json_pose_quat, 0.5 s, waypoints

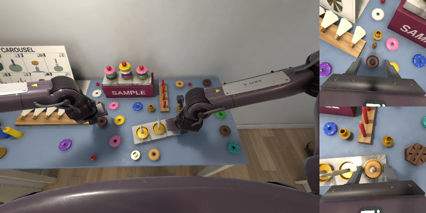R 417 -87 45, 41 9 -91, 22 -98 0, 62. L 456 277 69, 39 15 -91, 38 -93 0, 68. Base. Head -2 56. Camera 127 -2 628, 55 -2 -83, -4 -100 0
{"right": {"position": [0.417, -0.087, 0.045], "rotation": [0.025, -0.970, -0.107, -0.216], "gripper": 0.062}, "left": {"position": [0.456, 0.277, 0.069], "rotation": [0.039, -0.958, -0.189, -0.210], "gripper": 0.068}, "base": [0.000, 0.000, 0.000], "head": [-0.036, 0.979]}

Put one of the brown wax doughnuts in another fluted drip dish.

{"right": {"position": [0.419, -0.095, 0.110], "rotation": [0.025, -0.970, -0.107, -0.217]}}
